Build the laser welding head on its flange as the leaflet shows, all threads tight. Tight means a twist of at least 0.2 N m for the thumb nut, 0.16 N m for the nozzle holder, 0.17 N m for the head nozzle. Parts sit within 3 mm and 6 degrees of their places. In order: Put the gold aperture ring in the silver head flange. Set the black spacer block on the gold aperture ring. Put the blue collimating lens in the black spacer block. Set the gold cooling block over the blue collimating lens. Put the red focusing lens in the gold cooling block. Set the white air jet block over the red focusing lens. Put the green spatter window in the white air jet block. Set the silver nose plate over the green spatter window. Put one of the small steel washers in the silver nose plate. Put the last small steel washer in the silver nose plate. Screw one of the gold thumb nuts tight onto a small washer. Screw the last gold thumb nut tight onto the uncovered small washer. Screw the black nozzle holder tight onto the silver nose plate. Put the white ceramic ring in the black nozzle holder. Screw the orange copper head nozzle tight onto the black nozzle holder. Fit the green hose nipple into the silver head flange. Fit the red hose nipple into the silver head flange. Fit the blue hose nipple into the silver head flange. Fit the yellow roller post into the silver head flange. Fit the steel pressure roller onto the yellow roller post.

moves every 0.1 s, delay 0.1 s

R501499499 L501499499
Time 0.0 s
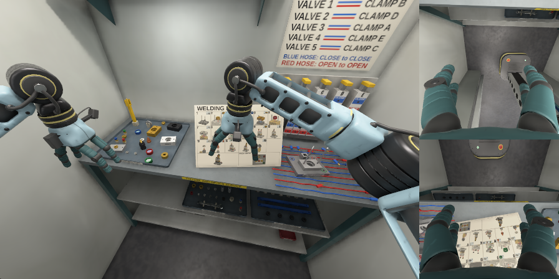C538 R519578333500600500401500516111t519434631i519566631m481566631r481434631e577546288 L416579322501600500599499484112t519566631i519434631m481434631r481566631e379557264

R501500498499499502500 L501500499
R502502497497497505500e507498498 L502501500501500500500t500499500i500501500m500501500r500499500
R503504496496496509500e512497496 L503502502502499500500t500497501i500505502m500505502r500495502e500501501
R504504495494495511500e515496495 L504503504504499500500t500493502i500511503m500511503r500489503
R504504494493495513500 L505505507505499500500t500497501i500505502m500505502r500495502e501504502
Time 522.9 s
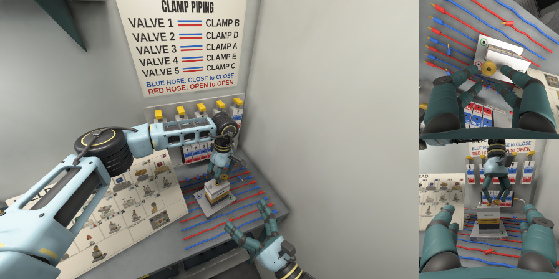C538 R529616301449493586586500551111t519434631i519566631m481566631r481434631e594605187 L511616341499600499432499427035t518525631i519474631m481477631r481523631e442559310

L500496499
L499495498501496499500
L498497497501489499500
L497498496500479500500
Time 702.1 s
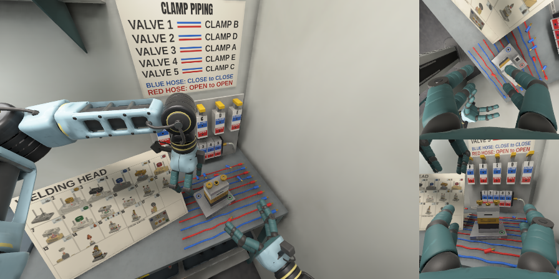C538 R529618300449493586586501551111t519434631i519566631m481566631r481434631e591605186 L486592315499600501525500597051t519534631i519466631m481466631r481534631e409540298

B474530500
L495499496 B467538501
B462544501
B459547501
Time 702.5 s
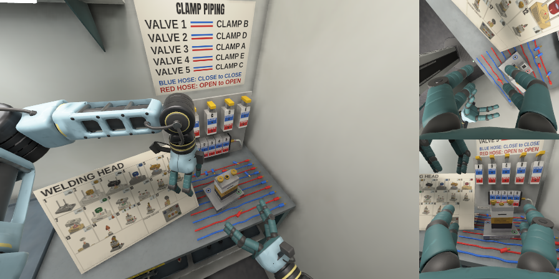C538 R529617300449493586586500551111t519434631i519566631m481566631r481434631e590605185 L486591315500600501525499597051t519534631i519466631m481466631r481534631e407540297

B458550500
B457551500
B458549501
B460546501
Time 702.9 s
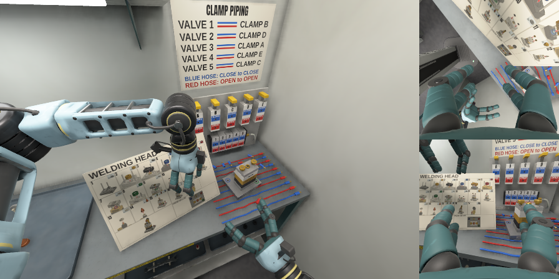C538 R529617301449493586586500551111t519434631i519566631m481566631r481434631e594605188 L486592315500600501525499597051t519534631i519466631m481466631r481534631e412540300

B464542501
B469535500
B476527500
B484519500
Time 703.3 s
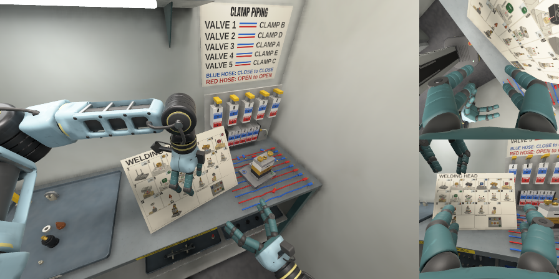C538 R530617301449493586586500551111t519434631i519566631m481566631r481434631e595605188 L487592315500600501525499597051t519534631i519466631m481466631r481534631e413540301

B492510500
hold
hold
hold
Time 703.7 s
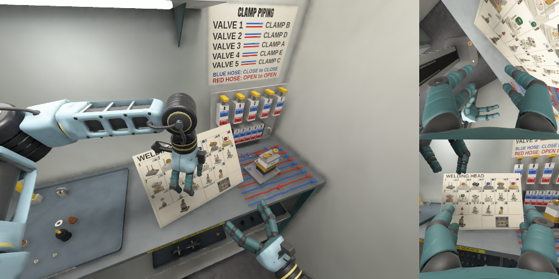C538 R530617301449493586586500551111t519434631i519566631m481566631r481434631e594605188 L486592315500600501525499597051t519534631i519466631m481466631r481534631e412540300

hold
hold
L493499497500498500500
L488499496500496500500
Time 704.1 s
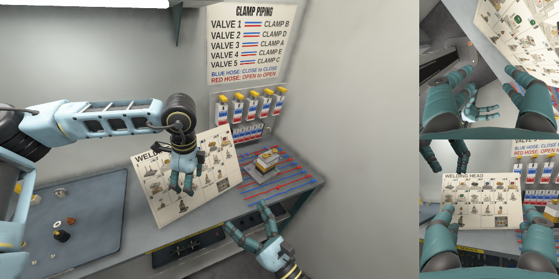C538 R529617301449493586586500551111t519434631i519566631m481566631r481434631e594605188 L486592315500600501525499597051t519534631i519466631m481466631r481534631e411540300

L480499494500492500500
L471498492500489500500
L460497490500485500500
L451496489500482500500
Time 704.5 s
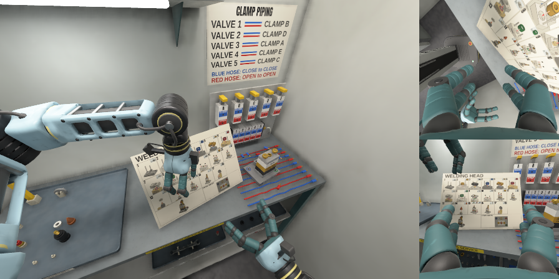C538 R529617301449493586586500551111t519434631i519566631m481566631r481434631e593605187 L478591313500600501515499599051t519534631i519466631m481466631r481534631e403541295

L445496488500480500500
L442496488500479501500
L441497487499478501500
L441498487499477501500
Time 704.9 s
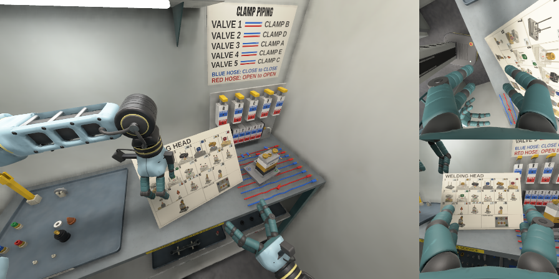C538 R529617301449493586586500551111t519434631i519566631m481566631r481434631e594605188 L463590310500600502496498600051t519534631i519466631m481466631r481534631e390545282

L442500487499477501500
L442504488500477501500
L443508489500478501500
L443513490500478501500
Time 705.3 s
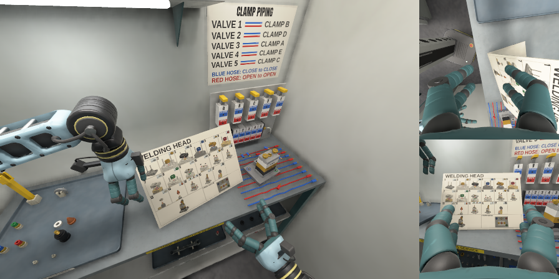C538 R529617301449493586586500551111t519434631i519566631m481566631r481434631e594605188 L443591307500600501469499595051t519534631i519466631m481466631r481534631e379552266

L443516491499478501500
L443518492499477501500
L444518493500477501500e494522449
L444518492500477501500
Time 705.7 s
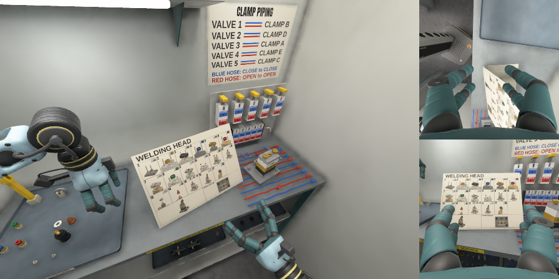C538 R529617301449493586586500551111t519434631i519566631m481566631r481434631e594605188 L427596305500600500450500586051t519534631i519466631m481466631r481534631e375558248

L444518492500477501500
L444519493500478501500
L445522496500478501500e504511466
L446526499500478502500
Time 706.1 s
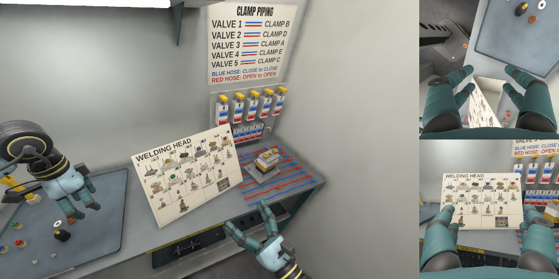C538 R529617301449493586586500551111t519434631i519566631m481566631r481434631e594605188 L408602303500600500428500570051t519534631i519466631m481466631r481534631e376563235

L447529502500477502500
L448531504500477501500
L448531505500477501500e502504490
L448531505500477501500
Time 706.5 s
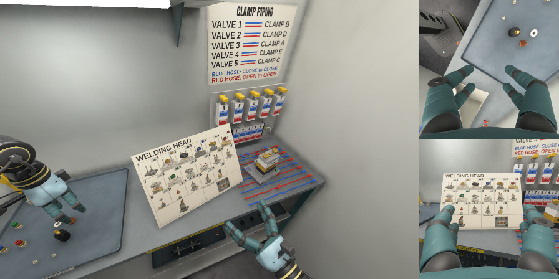C538 R529617301449493586586500551111t519434631i519566631m481566631r481434631e594605188 L393610304500600500415500553051t519534631i519466631m481466631r481534631e377564229

L448530504500477501500
L449530503500478502500
L454531502500480502500
L460533502501482502500e500502503
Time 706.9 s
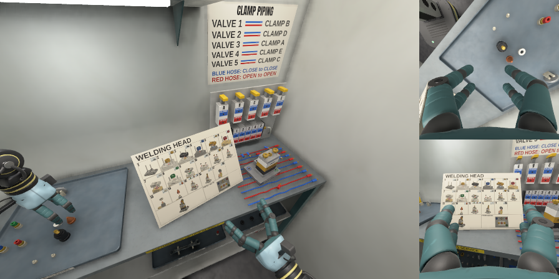C538 R529616301449493586586500551111t519434631i519566631m481566631r481434631e594605188 L377619305500600499405500531051t519534631i519466631m481466631r481534631e377564229

L471534501501487501500
L482533500
L492528500
L497522500
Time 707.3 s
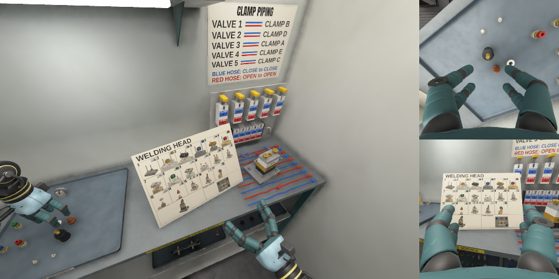C538 R529617301449493586586500551111t519434631i519566631m481566631r481434631e594605188 L368630306500600499402500518051t519534631i519466631m481466631r481534631e377565230

L500513500
L500507499
hold
hold
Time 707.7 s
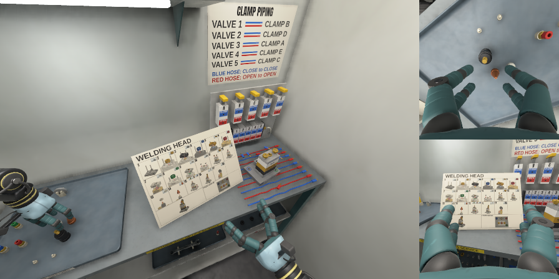C538 R529617301449493586586500551111t519434631i519566631m481566631r481434631e594605188 L368635306499600500402499517051t519534631i519466631m481466631r481534631e376565231

hold
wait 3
L503498501
hold
hold
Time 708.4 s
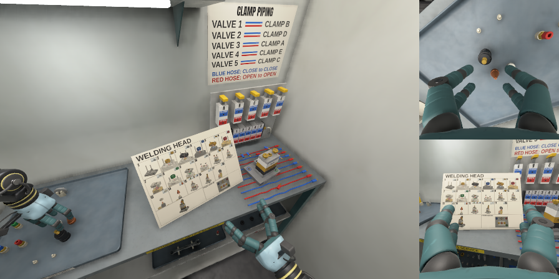C538 R529617301449493586586500551111t519434631i519566631m481566631r481434631e594605188 L368635306499600500401499517051t519534631i519466631m481466631r481534631e376565231

hold
hold
L501500499500498500500
L501502498500497500500t500499500i500502500m500502500r500498500
L501503497500494500500i500501500m500501500r500499500
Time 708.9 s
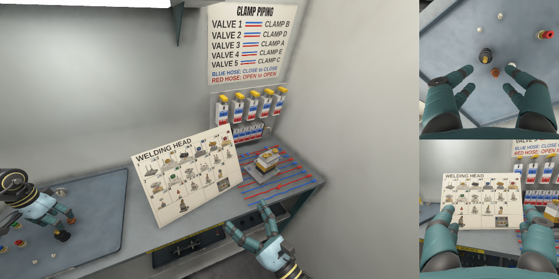C538 R529617301449493586586500551111t519434631i519566631m481566631r481434631e594605188 L368635306499600500401499515051t519533631i519467631m481467631r481533631e376565231

L501505497500492501500
L501506496500489501500t500495499i500507499m500507499r500493499e501504498
L501508496500487500500t500497500i500503500m500503500r500497500
L501509496500485500500t500493498i500511498m500511498r500489498
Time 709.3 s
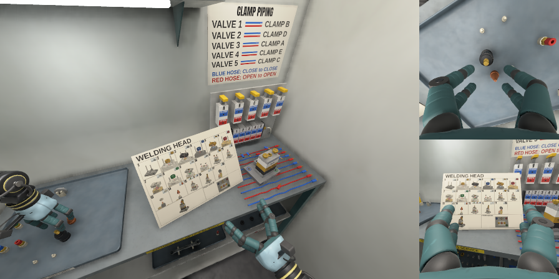C538 R529617301449493586586500551111t519434631i519566631m481566631r481434631e594605188 L368637305499600500400499506043t519530631i519470631m481470631r481530631e377566230

L501510496500485500500t500500501i500500501m500500501r500500501
L501511496500486500500t500500501m500499500r500501500
L501512497500488500500t500502501i500497501m500497501r500503501
L501513498500491500500
